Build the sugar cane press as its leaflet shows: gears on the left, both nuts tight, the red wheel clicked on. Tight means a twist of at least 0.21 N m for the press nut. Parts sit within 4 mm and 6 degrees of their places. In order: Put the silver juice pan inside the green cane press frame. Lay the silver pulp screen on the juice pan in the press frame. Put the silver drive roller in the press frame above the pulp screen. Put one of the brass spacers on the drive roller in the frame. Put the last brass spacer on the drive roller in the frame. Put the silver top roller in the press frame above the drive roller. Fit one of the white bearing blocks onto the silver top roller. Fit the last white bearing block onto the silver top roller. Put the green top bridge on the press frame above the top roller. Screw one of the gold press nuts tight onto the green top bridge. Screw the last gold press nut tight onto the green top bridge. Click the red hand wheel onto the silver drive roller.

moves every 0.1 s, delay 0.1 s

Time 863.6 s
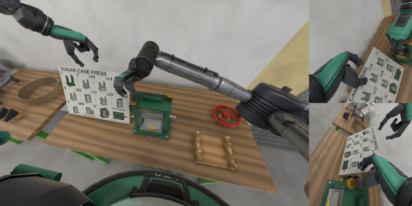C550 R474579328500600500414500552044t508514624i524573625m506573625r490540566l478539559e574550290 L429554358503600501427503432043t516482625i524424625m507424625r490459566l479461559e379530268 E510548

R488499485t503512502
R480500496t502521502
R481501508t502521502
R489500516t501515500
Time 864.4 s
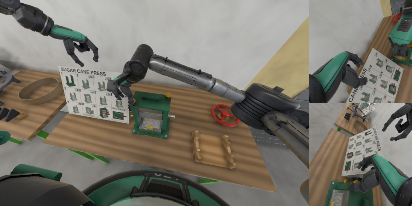C550 R469580328500600499414500552052t530506624i524573625m506573625r490540566l478539559e568551292 L429553358502600502427503432043t516482625i524424625m507424625r490459566l479461559e377530270 E510548

R521500495t479525497
R517500486t476520497
R510500489t477514496
R504500497t482510496
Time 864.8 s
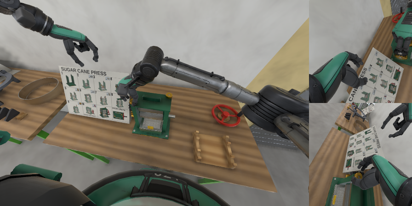C550 R476580323500600500415500552032t523526624i524573625m506573625r490540566l478539559e577551290 L429553358503600501427503432043t516482625i524424625m507424625r490459566l479461559e378530269 E510548

R500500501t489506497
Rt493504498
Rt497502499
Rt499501500
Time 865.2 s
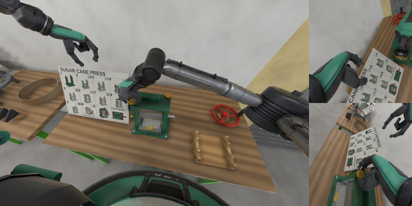C550 R477580322500600500414500552029t506529622i524573625m506573625r490540566l478539559e577552289 L429553358502600501427503432043t516482625i524424625m507424625r490459566l479461559e378530269 E510548

Rt503499501
Rt504494502i500505500m501505500
R501500501t506492502
Rt506491502
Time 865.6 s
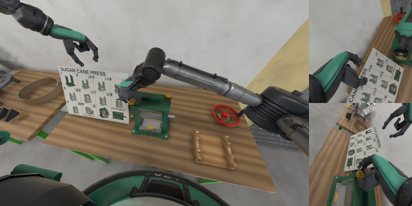C550 R477580322500600500414500551033t507526623i524574625m506574625r490540566l478539559e577552289 L429553358502600501427503432043t516482625i524424625m507424625r490459566l479461559e378530269 E510548

R500500500t506493501
hold
hold
Rt501499500
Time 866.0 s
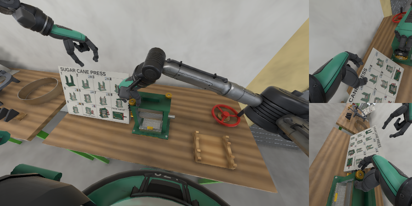C550 R477580322500600500414500551046t514517624i524578625m507578625r490540566l478539559e577552289 L429553358503600501427503432043t516482625i524424625m507424625r490459566l479461559e378530269 E510548

hold
R500500500
hold
hold
R500500500
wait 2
Rt500506500i500495500m500495500
R500500499t500511500i500489500m500489500
Rt500512500i500488500m500488500
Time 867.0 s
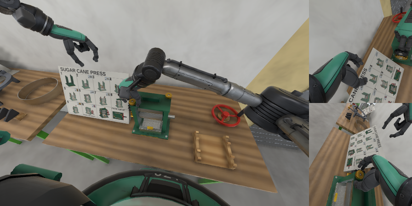C550 R477580322500600500414500551042t515519624i524576625m507575625r490540566l478539559e577552289 L429553358503600501427503432043t516482625i524424625m507424625r490459566l479461559e378530269 E510548

Rt500511500i500489500m500489500
Rt501506498i499498499m499497499r500500499
Rt501516495i499495498m499494497r500500497l501500498
Rt502526490i498492496m499489494
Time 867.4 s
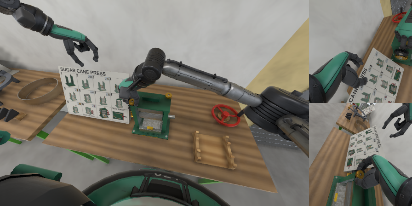C550 R477581322500600500414500551024t515527625i523565625m506567626r490540566l478539559e577552289 L429553358502600501427503432043t516482625i524424625m507424625r490459566l479461559e378530269 E510548

Rt502527490i499490497m500487494r500500497l501500497
R499499501500501500500t502527490i499489497m500486494r500500497
Rl500500498
R499499500500504500500r500500497l500500498
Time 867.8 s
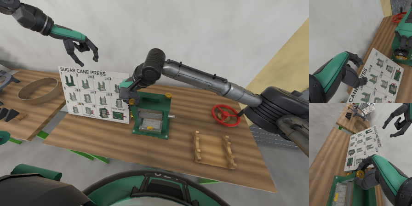C550 R477581322500600500415500552021t516529624i524563624m507566624r490540562l479539556e577552289 L429553358502600501427503432043t516482625i524424625m507424625r490459566l479461559e378530269 E510548

R499499500500507500500i498491497m499486495r500500497l500500498
R499499501500511500500l500501498
R499499501500515500500t502524492i499493498m499487496r500501497l500501498
R499499501500519500500t502527490i499491497m499486494l500501498
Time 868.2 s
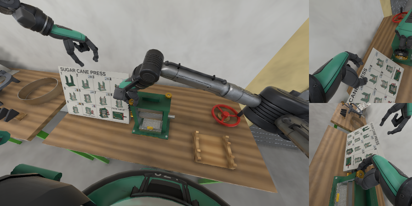C550 R477581322500600500421500561021t515529624i523562624m506566625r490540559l479540554e577552289 L429553358502600501427503432043t516482625i524424625m507424625r490459566l479461559e378530269 E510548

R499499501501520500500l500501498
R499499501501520500500r500501499
R499498501500520500500t502526490l500501499e490495504
R499498501500520500500
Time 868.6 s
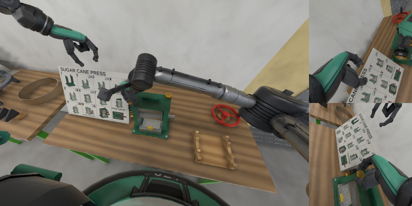C550 R476581322500600500440500580020t515529624i524562624m506566625r490541557l478541552e574552290 L429553358502600501427503432043t516482625i524424625m507424625r490459566l479461559e378530269 E510548

R500499501500520500500t501523492i499494498m500488495r499501499
R500498501501520500500t502525491i498493498m500487495
R500498501500521500500t502526490i498492497m500486494r500501499
R500498501500520500500t501519494i499495499m500489496r500501499l500500499
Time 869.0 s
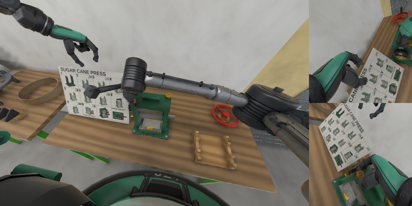C550 R476581322500600500465500594020t515529624i523562624m506566625r490542556l478542551e569551291 L429554358502600501427503432043t516482625i524424625m507424625r490459566l479461559e378530269 E510548

R500499501500520500500t501520493i499494498
R500499501501516500500t501523492i499493498m500487495
Rt502526490i499491497m500486494
hold
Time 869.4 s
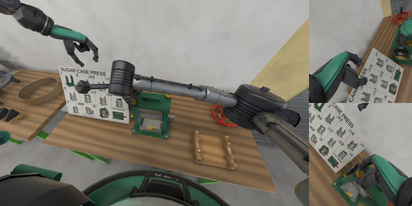C550 R476581323499600500489499599020t514529624i523562624m506567625r490543555l478542550e563552292 L429554358502600501427503432043t516482625i524424625m507424625r490459566l479461559e378530269 E510548

Ri499492497
Rt502525491
Rt501519494i499495498m499489496
R501498501499498499500t500507499i500498500m500496499
R501499500499495499500t500499500i500501500m500501500
R501499500500488500500t500499500i500501500m500501500
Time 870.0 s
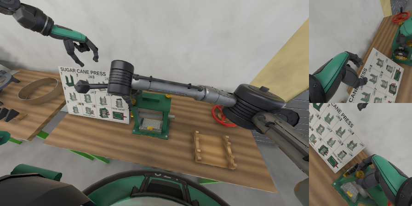C550 R476581323500600500488500599022t515528624i524562624m507567625r490543555l478542550e563552292 L429554358503600501427503432043t516482625i524424625m507424625r490459566l479461559e378530269 E510548

R501499499500479500500t500499500i500502500m500502500
R501500499500464500500t499499500i500503500m500502500e529497496
R501501498499450500500t499495499i500506500m500506499r500499502l500499501
R502501499499441500500t499492500i500508501m500506500l501497503
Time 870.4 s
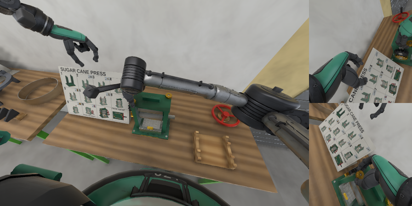C550 R476581322501600500453500588027t515525624i524565624m507569625r490543555l478542550e569551291 L429554358503600501427503432043t516482625i524424625m507424625r490459566l479461559e378530269 E510548

R503500499499439500500t500493500i500508501m500504500r500499505l500499504
R502500500500441501500t500497500r500499504l501498504
R501499499499445501500t501500500r500499507l501500505
R500499499499462502500
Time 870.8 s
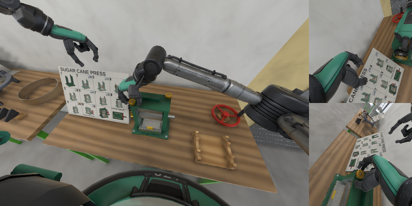C550 R477581322501600501403501526040t514519624i524573625m507574625r490541560l478539555e577551289 L429553358502600501427503432043t516482625i524424625m507424625r490459566l479461559e378530269 E510548

Rr500499505l501500504
R501500500500496501500r500500502l500500502
Ri500501500
hold
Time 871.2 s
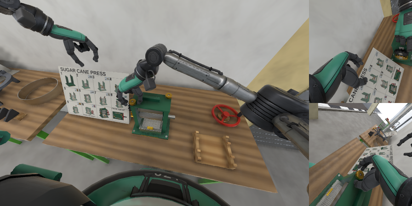C550 R477580322500600500400500501040t515519624i524574625m507574625r490540566l479539559e575551290 L429554358503600501427503432043t516482625i524424625m507424625r490459566l479461559e378530269 E510548

hold
Rt500505500i500495500m500495500
Rt500511500i500489500m500489500
Rt500512500i500488500m500488500
Rt500503500i499499500m500498500
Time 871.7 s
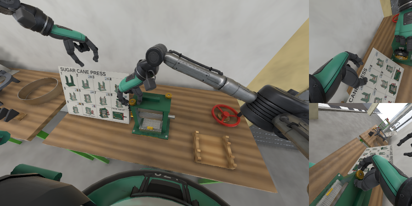C550 R477581322500600500400500501032t515523624i524570625m507570625r490540566l479539559e575551290 L429554358503600501427503432043t516482625i524424625m507424625r490459566l479461559e378530269 E510548

Rt501510497i499498498m499496497r500500498l500500499
Rt502521493i498493497m499490495r500500497l501500497
Rt503528490i499488496m499486494
Rt502526490r500500497
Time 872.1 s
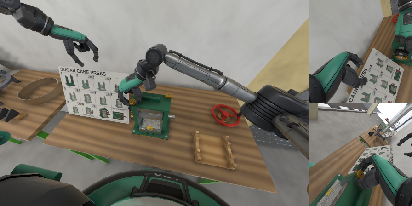C550 R477581322500600500400500501023t515528624i523565624m506567625r490540564l479539558e575551290 L429554358502600501427503432043t516482625i524424625m507424625r490459566l479461559e378530269 E510548

R499499500500502500500t501520494i499492498m500488496r500500497l501501498
R499499500500504500500t501519494l500500498
R499499500500509500500t501522492i498492498m500487495r500500497l500500498
R499499500500516500500t502522492l500500498
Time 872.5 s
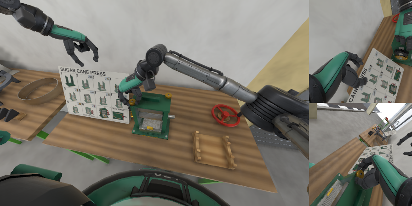C550 R477581322500600500400500504021t515529624i524563624m506567625r490540561l479540555e575551290 L429553358502600501427503432043t516482625i524424625m507424625r490459566l479461559e378530269 E510548

R499499500500521500500t501518494i499494499m500489496r500501497l500501498
R499499500500523500500l500501498
R499499501500524500500i499494498r500501498l500501498
R499499501500525500500
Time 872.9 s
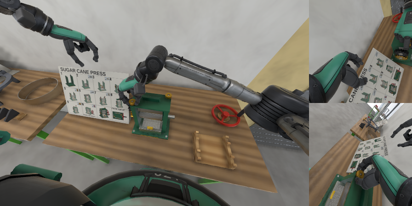C550 R477581322500600500404500529021t514529624i524563625m507567625r490541558l479540553e577551289 L429553358502600501427503432043t516482625i524424625m507424625r490459566l479461559e378530269 E510548

R499499501501525500500
R499499501501525500500t503519494m499489496r499501499l500501499
R499499501500525500500t504521493i499494498m499488495
R499499501500526500500t506524492i499493498m498487495
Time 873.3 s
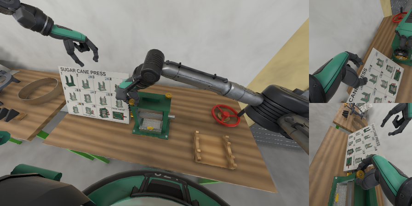C550 R477581322500600500420500560022t513528624i524563624m507567625r490541557l478541551e577551289 L429553358503600501427503432043t516482625i524424625m507424625r490459566l479461559e378530269 E510548

R499499501500526500500t506526490i498491497m498485494r500501499e489496504
R500498502500525500500t507528489m499484493
R500498502500525500500
R499499502500526500500t509528490i498491497r500501500
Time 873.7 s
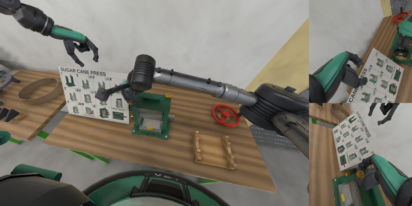C550 R477581322500600500445500584021t511529624i524562624m506567625r490542556l478542551e573550291 L429554358502600501427503432043t516482625i524424625m507424625r490459566l479461559e378530269 E510548

R499498501500523500500
R500498501500517499500t512528489
R501499502500511499500
R502499502500509499500t506526490i499494498
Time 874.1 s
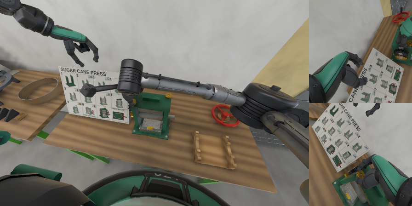C550 R476581322499600500472500596019t515530624i523560624m507567625r490543556l478542551e567551292 L429554358503600501427503432043t516482625i524424625m507424625r490459566l479461559e378530269 E510548

R502499502500509500500
R503499502500509499500t498522492i499493498m498480492
R504499501500507499500
R505499501500504499500t494515494i499494498m498484494
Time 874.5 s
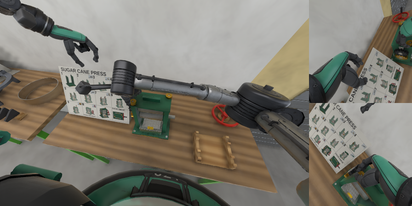C550 R476581323499600500484500599006t525541621i523557623m507566625r490543556l478542551e564551292 L429554358503600501427503432043t516482625i524424625m507424625r490459566l479461559e378530269 E510548

Rt493511496i499495499m499486495e501496501
Rt492502500i500497499m499489496
R506499497t492498502i500498500m500491497
R505499497t493496502m499491497
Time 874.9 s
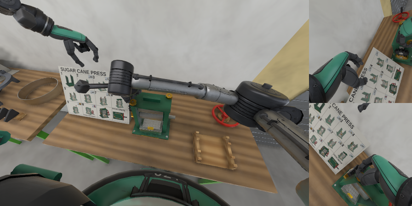C550 R476581323499600501488499599000t525549618i523557624m507562625r490543556l478542551e564550292 L429554358503600501427503432043t516482625i524424625m507424625r490459566l479461559e378530268 E510548

R502499497t492491503i500501500m499496498r500499501l500499501
R498500496t491480505i501509501m499505499r500500504l501499503
R497500495t490472505i501516501m500512499r500498505l501497506
R498500495t491471505i501516501m500513500r500498508l501498505
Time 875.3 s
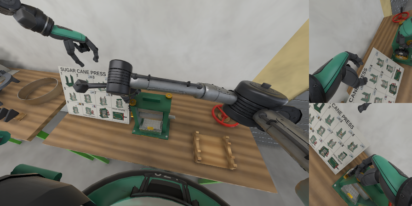C550 R475581323499600501488499599001t524545620i523560624m506563625r490542557l478541552e562550292 L429554358503600501427503432043t516482625i524424625m507424625r490459566l479461559e378530268 E510548

R499501496500495500500t492476502
R499501497500487500500t498491500m500503500r500499505l500500502
R504501498499470499500t500499500r500500502l500500502
R508500499499454499500t501503500
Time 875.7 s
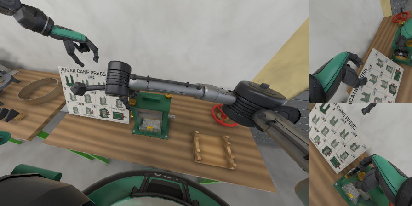C550 R474581322500600501480499598046t514515624i524575625m506576625r490540565l479539557e563550293 L429554358503600501427503432043t516482625i524424625m507424625r490459566l479461559e378530269 E510548

R510500501499445500500l500500502
R509500503499445501500
R505499504500460501500
R502499503500478501500
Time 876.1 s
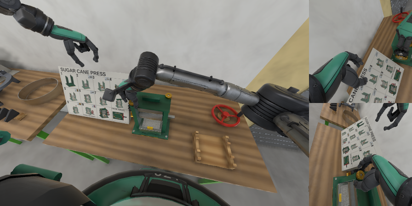C550 R476581322501600500423501564043t515518624i524576625m506575625r490540566l478539559e576550290 L429554358502600501427503432043t516482625i524424625m507424625r490459566l479461559e377530269 E510548

R500500501500491501500
hold
R501500500500500500500
hold
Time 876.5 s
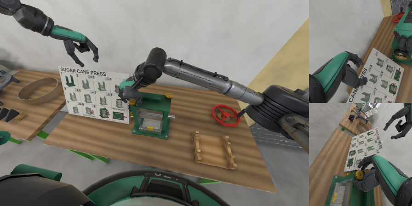C550 R477581323500600500411500546043t515518624i524576625m506575625r490540566l478539559e578551289 L429554358503600501427503432043t516482625i524424625m507424625r490459566l479461559e378530269 E510548

hold
Rt500505500i500495500m500496500
Rt500510500i500489500m500490500
Rt500512500i500488500m500489500
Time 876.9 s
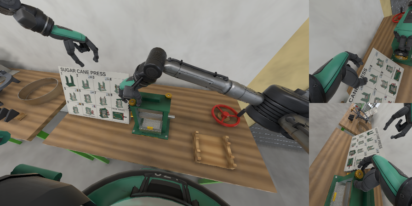C550 R477581323500600500412500547041t515519624i524575625m506575625r490540566l478539559e578551289 L429554358502600501427503432043t516482625i524424625m507424625r490459566l479461559e378530269 E510548

Rt500505500i500495500m500496500
Rt501506498i499498499m500499499r500500499l501500499
Rt502516495i498494498m500495498r500500497l501501498
Rt503526491i498488496m500489496l501500497
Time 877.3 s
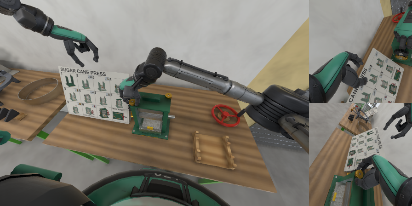C550 R477581323500600500412500547025t515527624i524566625m506567625r490540565l479539559e578551289 L429554358502600501427503432043t516482625i524424625m507424625r490459566l479461559e378530269 E510548

Rt503526491i498487496m500489496r500500497
Rt503528490i498486495m499488495r500500497l500500498
R500499500500501500500i498486496m499488495r500500497l501500498
R500499500500504500500r500500497l501501498
R500499500500507500500r500500497l500501498
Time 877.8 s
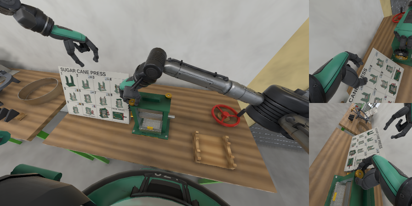C550 R477581323500600500412500547022t515528624i524565625m506565624r490540561l479539556e578551289 L429554358502600501427503432043t516482625i524424625m507424625r490459566l479461559e378530269 E510548

R499499500500511500500e499496502
R499499500500515500500r500501497l500500498
R500499501500519500500
R500499501500520500500t507527490i498488496l500501498
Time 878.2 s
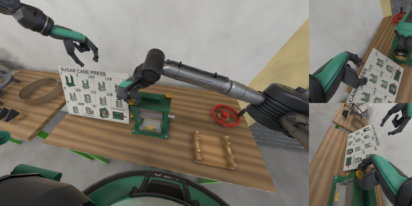C550 R477581323500600500419500559021t512528624i524564625m506565624r490540558l479540553e578549289 L429554358502600501427503432043t516482625i524424625m507424625r490459566l479461559e378530269 E510548

R500499501501520500500t509526491i498489496r499501499
R500499501500520500500
R500499500500518500500t511525491i497489496r499501499l500501499
R499499500500514500500t512525491m500489496r500502499
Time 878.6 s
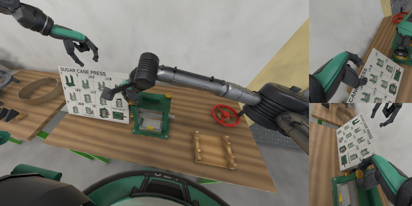C550 R477581323500600500438500579021t509529624i525563625m506565624r490542557l478541551e575550290 L429553358502600501427503432043t516482625i524424625m507424625r490459566l479461559e378530269 E510548

R499499500500510500500
R500499501500507500500
R500499501500507500500
R500499501500507499500
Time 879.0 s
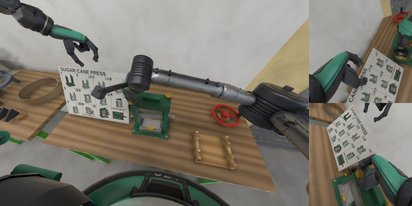C550 R477581323499600500451500587021t512529624i524563625m506565625r490543556l478542551e573550291 L429553358502600501427503432043t516482625i524424625m507424625r490459566l479461559e378530269 E510548

R500499501500507500500e496496502
R500499501500507500500t511525491
R501499501500507500500
R501499501500507500500
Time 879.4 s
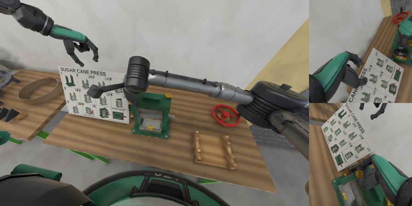C550 R477581323500600500459500591021t511528624i524563625m506566625r490543556l478542551e571549291 L429553358503600501427503432043t516482625i524424625m507424625r490459566l479461559e378530269 E510548

R501499501500508500500t512525491
R501499501500508500500
R501499501500508499500
R500500500500499500500t513525491m499487495
